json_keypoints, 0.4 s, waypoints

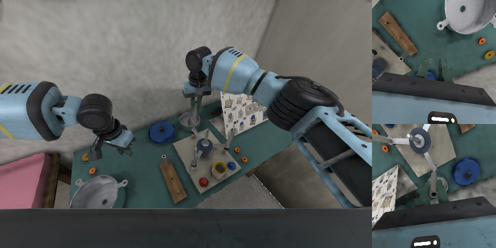R 592 -44 262, -1 0 -100, -22 98 0, 17. L 384 229 213, 0 0 -100, 28 96 0, 24. Base. Camera 146 0 634, 67 0 -74, 0 -100 0
{"right": {"points": [593.0, -44.3, 381.8, 596.4, -61.9, 261.7, 588.2, -26.1, 261.9]}, "left": {"points": [383.8, 229.3, 332.7, 390.3, 250.5, 212.8, 378.0, 208.5, 212.7]}, "base": [0.0, 0.0, 0.000]}

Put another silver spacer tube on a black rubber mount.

{"right": {"points": [592.5, -45.1, 329.6, 594.1, -54.5, 209.5, 589.6, -35.0, 209.6]}, "left": {"points": [383.6, 229.1, 332.3, 390.1, 250.6, 212.4, 377.8, 208.5, 212.2]}, "base": [0.1, -0.2, 0.000]}
